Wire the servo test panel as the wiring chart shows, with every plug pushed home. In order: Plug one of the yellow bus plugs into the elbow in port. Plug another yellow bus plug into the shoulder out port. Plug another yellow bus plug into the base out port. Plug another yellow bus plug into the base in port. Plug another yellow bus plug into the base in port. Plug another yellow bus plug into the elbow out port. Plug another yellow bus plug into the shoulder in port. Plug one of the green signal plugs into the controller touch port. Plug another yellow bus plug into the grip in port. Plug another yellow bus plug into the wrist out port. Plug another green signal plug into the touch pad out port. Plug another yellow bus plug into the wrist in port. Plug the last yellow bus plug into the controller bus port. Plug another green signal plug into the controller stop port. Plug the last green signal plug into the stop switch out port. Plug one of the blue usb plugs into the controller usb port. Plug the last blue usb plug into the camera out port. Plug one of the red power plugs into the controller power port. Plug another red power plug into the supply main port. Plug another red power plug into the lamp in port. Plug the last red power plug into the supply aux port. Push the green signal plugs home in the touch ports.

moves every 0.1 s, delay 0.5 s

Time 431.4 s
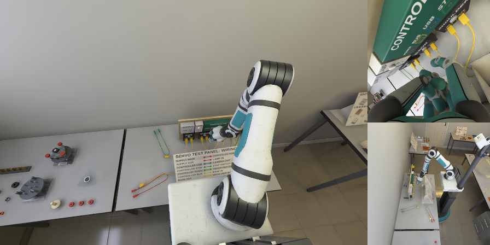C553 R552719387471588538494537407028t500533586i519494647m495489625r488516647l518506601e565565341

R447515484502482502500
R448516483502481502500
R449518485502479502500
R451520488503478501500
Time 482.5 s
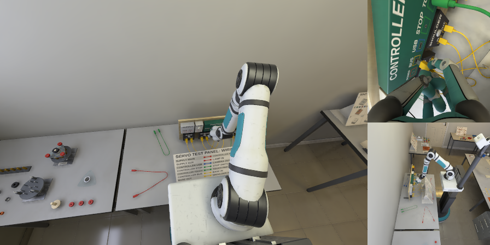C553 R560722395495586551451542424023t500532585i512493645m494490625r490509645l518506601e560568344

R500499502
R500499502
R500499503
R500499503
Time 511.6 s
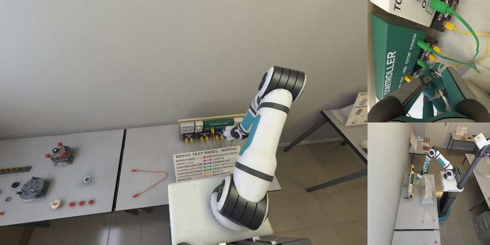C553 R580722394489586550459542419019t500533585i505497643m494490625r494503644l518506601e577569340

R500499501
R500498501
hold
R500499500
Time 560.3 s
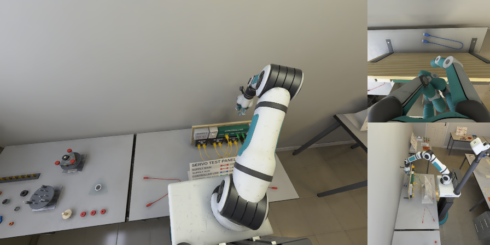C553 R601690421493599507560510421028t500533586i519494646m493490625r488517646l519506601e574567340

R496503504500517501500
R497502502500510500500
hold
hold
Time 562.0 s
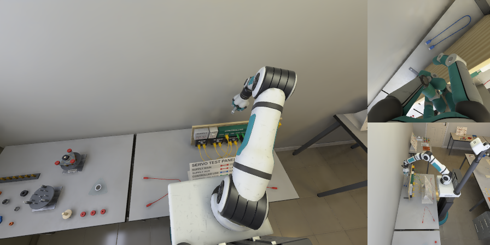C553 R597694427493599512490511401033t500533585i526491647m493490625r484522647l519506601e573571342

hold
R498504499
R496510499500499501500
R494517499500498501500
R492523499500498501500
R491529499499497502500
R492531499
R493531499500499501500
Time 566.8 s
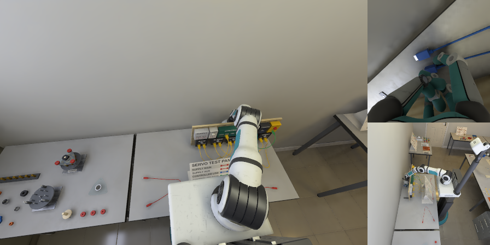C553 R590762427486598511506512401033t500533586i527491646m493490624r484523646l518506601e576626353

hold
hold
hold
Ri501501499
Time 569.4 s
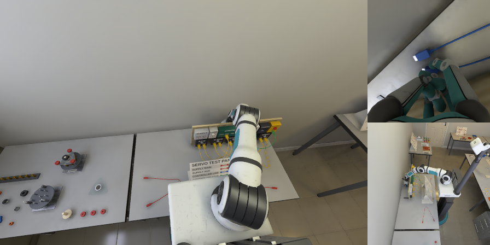C553 R590763427491599511505511401028t500533586i512496646m493490625r488516647l519506601e575625354

Ri491510491r506493497
hold
Ri491510491
R499500497
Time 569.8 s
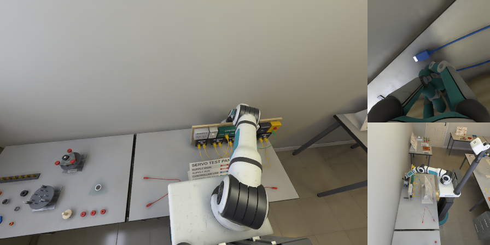C553 R591762427491599511505512401030t500532585i501496639m493490625r485519649l518506601e574625354

R499497497
R499491498
R500484499
R500479499
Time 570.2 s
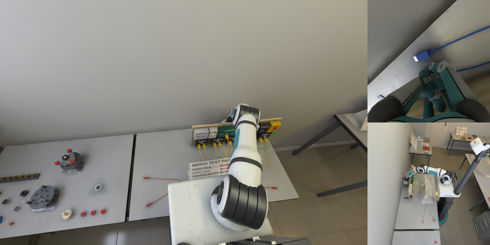C553 R591762427491599511505512401031t500533585i501497639m493490625r485520649l519506601e575625354

R500477499499501500500
R500476499499502500500
R500476500499503501500
R500476500499504501500r508491496
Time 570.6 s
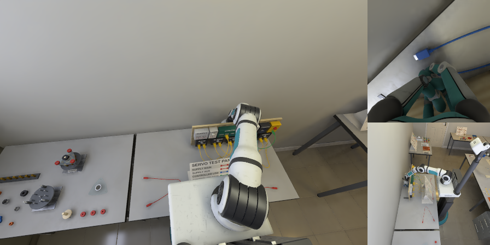C553 R590761426491599511505512401032t500533585i501499639m492490625r483521650l518506601e575623354

R501477499499504501500
R501479499499504501500
R501482499499504501500
R500487499499503501500
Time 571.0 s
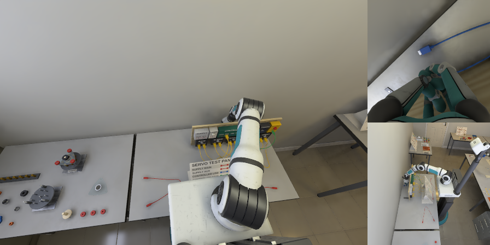C553 R591751426491599511503511401033t500533585i501499639m492490625r483521650l518506601e575614354

R500492499499502501500
R500495499
R500497499500501500500
R500498499
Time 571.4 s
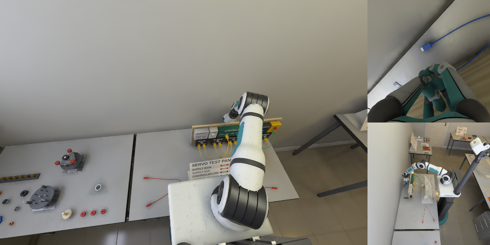C553 R591742427491599510497510401033t500533586i501500638m492490624r483521650l518506601e575605354

hold
hold
hold
hold
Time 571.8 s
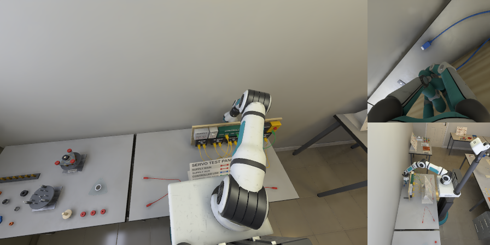C553 R591738427490599509494509401033t500533585i501500638m492490625r483521650l518506601e575603353

R500497499
R500494499
R500490499
R500487498
R500483499
R501480499
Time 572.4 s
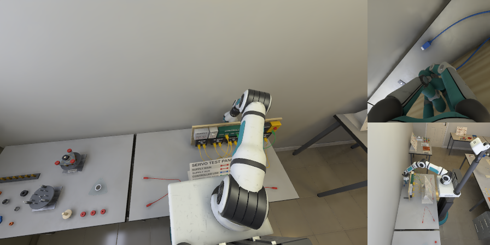C553 R591738427490599509493509401033t500533585i501500638m492490625r483521650l518506601e575602353

R501476499
R501472499
R500468498501499500500
R501465498
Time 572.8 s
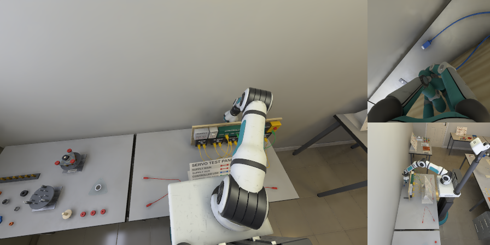C553 R591734426490599509493509401033t500533585i501500638m492490625r483521650l518506601e575599353

R501461499501500501500
R501458499502500501500
R501453498503500501500
R501450498504500502500
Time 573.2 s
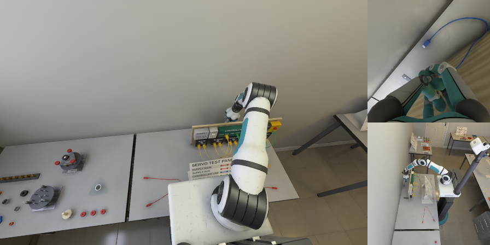C553 R592725427490599510493509401033t500533586i501500638m492490624r483521650l518506601e574591351

R501448498505500503500
R501447499505500503500
R500447499506499504500
R499447499507499505500
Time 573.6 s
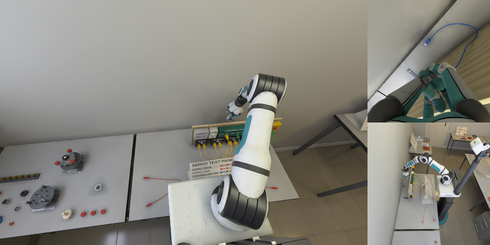C553 R592708427489599512494512401033t500533585i501500638m492490625r483521650l518506601e573579346

R498448499508499505500
R496449498508499505500
R493451498509499506500
R490453498509498506500
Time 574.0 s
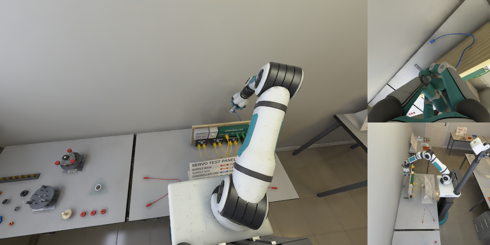C553 R593686427486597520493519402033t500533586i501500638m492490624r483521650l518506601e572564338

R485455497508498506500
R481457497508497506500
R477461496508497506500
R474464496508497505500
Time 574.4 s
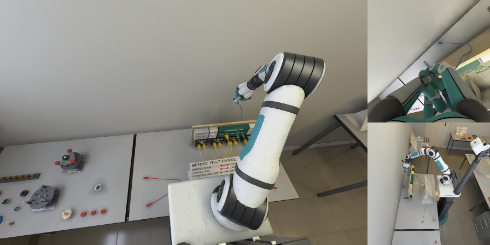C553 R591663427479593531493530405033t500533585i501500638m492490625r483521650l518506601e571552327

R470468496506496505500
R466472495505495504500
R462476494504494504500
R459479493504493503500
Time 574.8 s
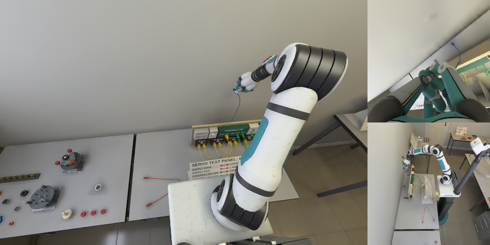C553 R585643427470586541493541409033t500533586i501500638m492490624r483521650l518506601e567543317

R455483493503493502500
R452486493501493502500
R451489492500492501500
R450492492500491500500
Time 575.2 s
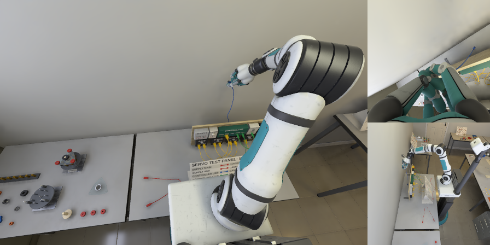C553 R572629425462579548495549413033t500532585i501500638m492490625r483521650l518506601e562537309

R450494491500490500500
R451495489500489499500
R453497487500488499500
R454499484499488499500
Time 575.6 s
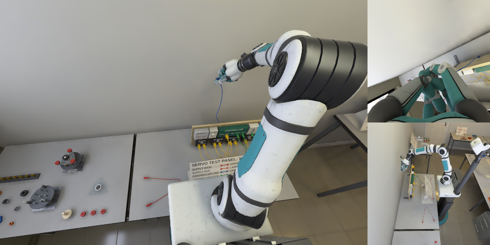C553 R552621423455576546502553415033t500533585i501500638m492490624r483521650l519506601e556534303

R457500480498487498500
R461499477498486498500
R465499475499485498500
R469500472499485497500
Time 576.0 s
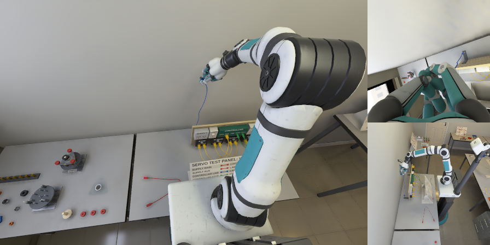C553 R530619419449577539515553416033t500533585i501500638m492490625r482521650l518506601e550532301

R475501468499485497500
R479501465499485497500
R483502464499486498500
R487502464499486498500
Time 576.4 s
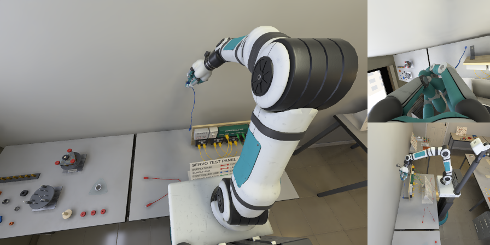C553 R510619411445579527532550420033t500533585i501500638m492490624r482521650l518506601e547532299

R491502465499487497500
R493502464499488497500
R496502465499489498500
R499502467499490498500
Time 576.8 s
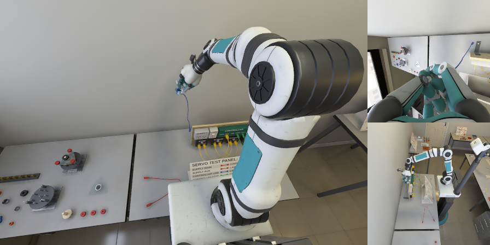C553 R498620397445582514552547429033t500533586i501500638m492490624r482521650l518506601e544530294

R502502470499492498500
R503502474500493498500
R504502478500495499500
R504502481499496499500
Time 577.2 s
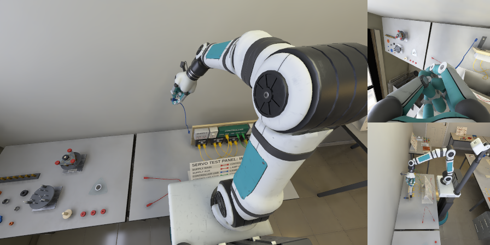C553 R493622382447585502567544440033t500533585i501500638m492490625r482521650l518506601e544529288

R504501485499497499500
R504501489500498500500
R503500493500498500500
R502500496
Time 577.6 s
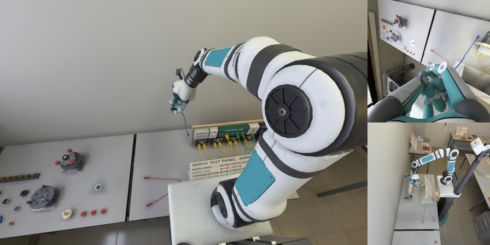C553 R492623369449586496575542449033t500533586i501500638m492490624r482521651l518506601e545527281

hold
hold
R502499499
hold
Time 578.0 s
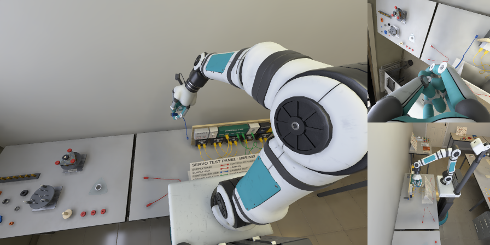C553 R494624362450587493578541452033t500533585i501500638m492490624r482521651l518506601e546527276

hold
hold
hold
hold
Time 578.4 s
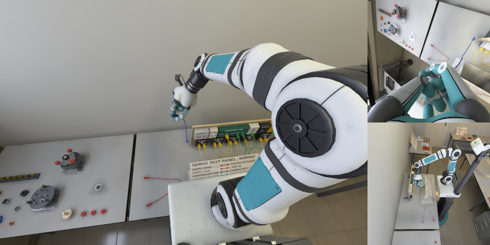C553 R494624361451587492579540453033t500533586i501500638m492490624r482521651l519506601e546527276

hold
R502499500
R503499500
hold
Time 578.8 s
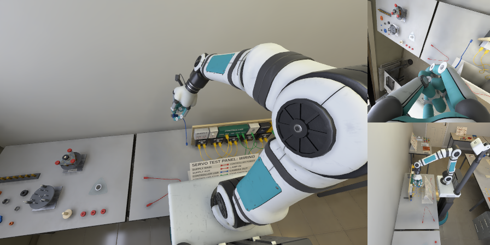C553 R494624361451587492579540453033t500532585i501500638m492490624r482521651l518506601e546527276

hold
hold
hold
hold
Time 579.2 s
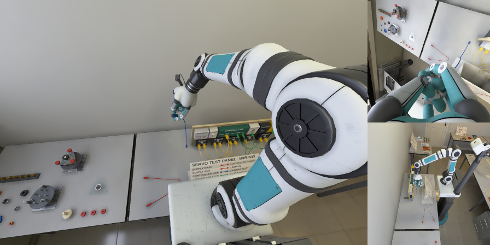C553 R494624361451587492579540453033t500533585i501500638m492490624r482521651l519506601e546527276

hold
hold
hold
hold
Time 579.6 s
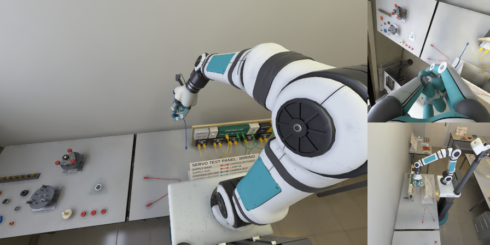C553 R494624361451587492579540453033t500532585i501500638m492490624r482521651l518506601e546527276

hold
hold
hold
hold
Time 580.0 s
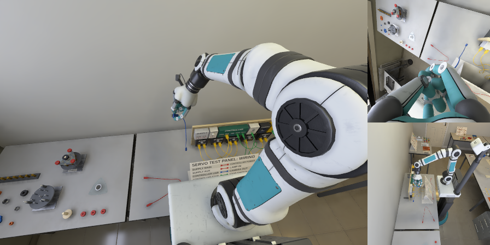C553 R494624361451587492579540453033t500533585i501500638m492490624r482521651l519506601e546527276

hold
hold
hold
hold
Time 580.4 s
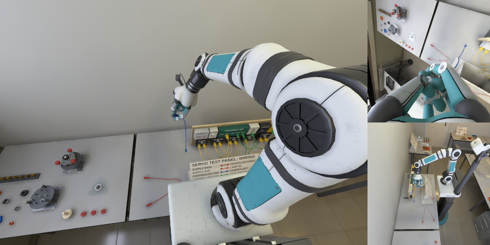C553 R494624361451587492579540453033t500533586i501500638m492490624r482521651l518506600e546527276

hold
hold
hold
hold
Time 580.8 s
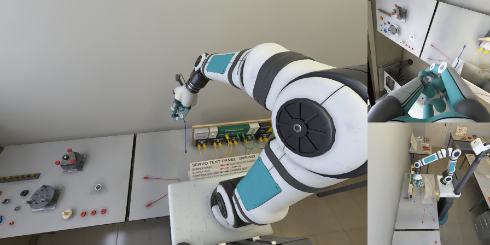C553 R494624361451587492579540453033t500533585i501500638m492490624r482521651l518506601e546527276

hold
hold
hold
hold
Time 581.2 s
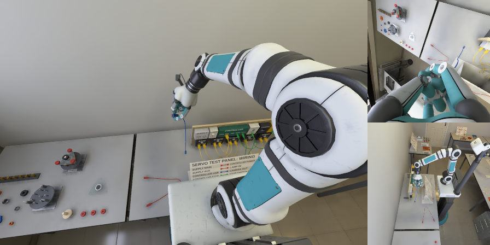C553 R494624361451587492579540453033t500533586i501500638m492490624r482521651l519506600e546527276

hold
hold
hold
hold
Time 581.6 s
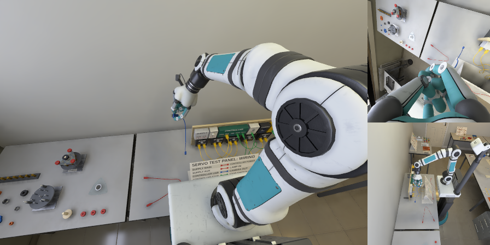C553 R494624361451587492579540453033t500533585i501500638m492490624r482521651l518506601e546527276

hold
hold
hold
hold
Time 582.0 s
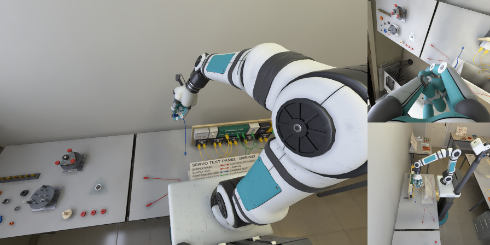C553 R494624361451587492579540453033t500533586i501500638m492490624r482521651l519506601e546527276

hold
hold
hold
hold
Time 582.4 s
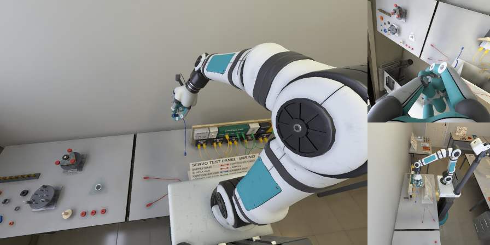C553 R494624361451587492579540453033t500532585i501501638m492490624r482521651l518506601e546527276

hold
hold
hold
hold
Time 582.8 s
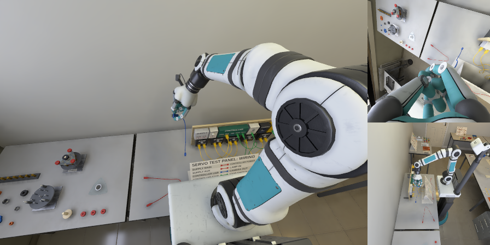C553 R494624361451587492579540453033t500533585i501501638m492490624r482521651l519506601e546527276

hold
hold
hold
R501503500
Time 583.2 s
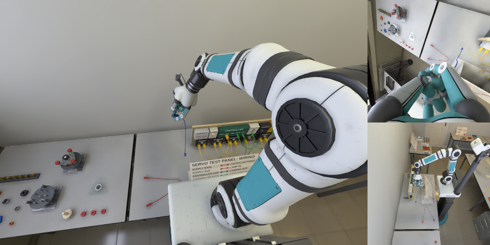C553 R494624361451587492579540453033t500532585i501501638m492490624r482521651l518506601e546527276

R500507502
R499511503501499499500
R497515504501499498500
R494520504500498498500
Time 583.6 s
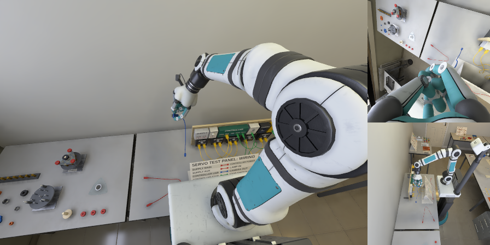C553 R494624361451587492579540453033t500533585i501501638m492490624r482521651l519506601e546527276

R490524504500498498500
R485528504501498498500
R482532503501498498500
R479534501501498498500
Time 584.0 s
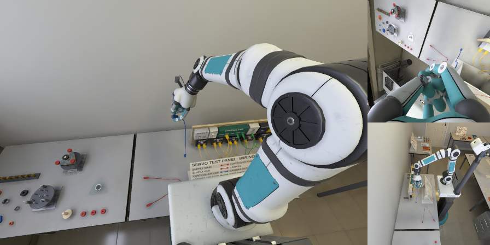C553 R493628363452587492579540454033t500533585i501501638m492490624r482521651l518506601e545527278

R476534500501498498500
R474534498501499498500
R473533497
R473533496501502499500
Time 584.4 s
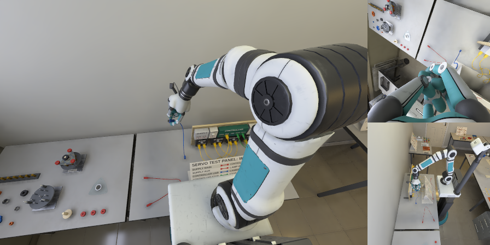C553 R488640364455589491582537457033t500533585i501501638m492490624r482521651l519506601e542528287

R474534496
R474534496500503500500
R474534496500504500500
R474534496501504500500
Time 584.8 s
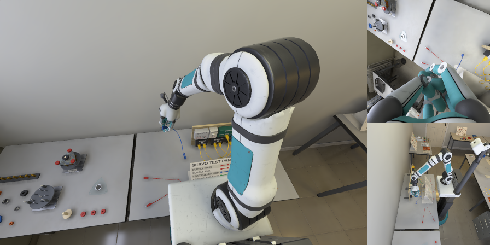C553 R476656364458590490584534459033t500533586i501501638m492490624r482521651l519506600e535532298

R475535496501504500500
R475535498501505500500
R475535499501506500500
R475536499501507500500
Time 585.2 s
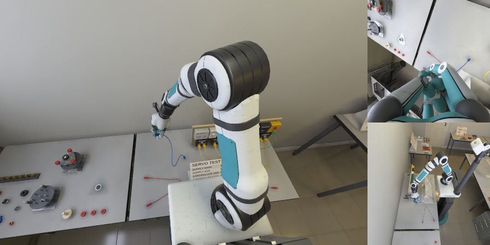C553 R464671363459591492583533456033t500533585i501501638m492490624r482521651l519506601e526538308

R476536500501507500500
R477536502501507501500
R478536503501508501500
R479536505500509501500
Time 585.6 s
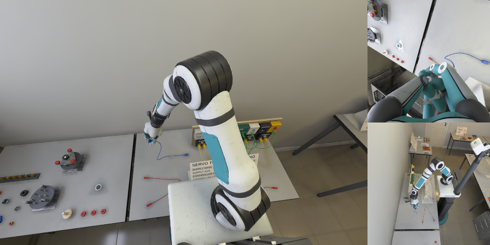C553 R452687362460591495581533451033t500533586i501501638m492490624r482521651l519506601e515546316

R480536507499509501500
R481536510498510502500
R482536512498511502500
R484535515497511502500
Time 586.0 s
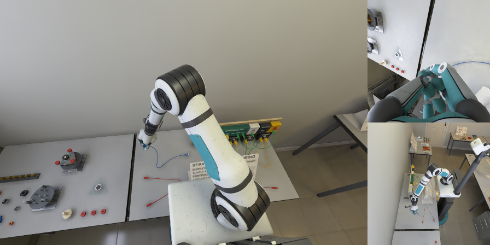C553 R442704363460592500575533443033t500532585i501501638m492490624r482521651l519506601e504558322

R485535518496510502500
R487535521496510502500
R488535523497509502500
R489534524497508503500
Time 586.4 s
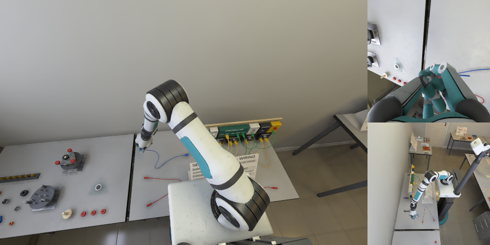C553 R433721367459591503566532432033t500533585i501501638m492490624r482521651l519506601e494573327

R490533525497506502500
R492531525498504502500
R494528524499503501500
R495523521500502501500
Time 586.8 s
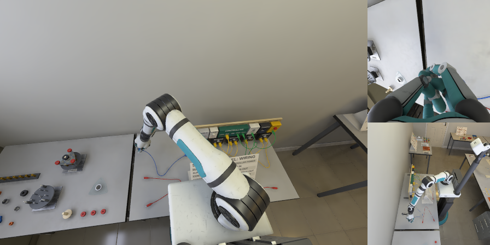C553 R426737375458591504554528421033t500532585i501501638m492491624r482521651l519506601e489591333

R496519518
R498515513
R499511510
R500506506
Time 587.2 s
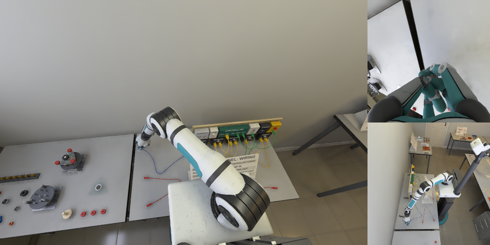C553 R421752385457590503548526416033t500533585i501501638m492490624r482521651l519506601e489611337

R501502503
hold
R501500500
R501500499500501500500
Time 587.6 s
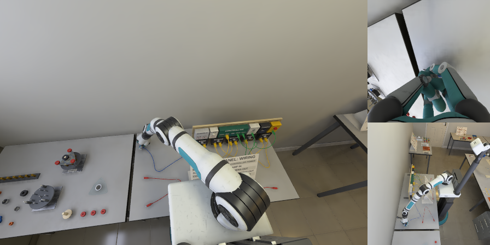C553 R419761393456590503547526415033t500533585i501501638m492490624r482521651l518506601e491628338

hold
hold
Ri510497507m500499500r506498496l501500500
Ri510497501r507500496l500500501
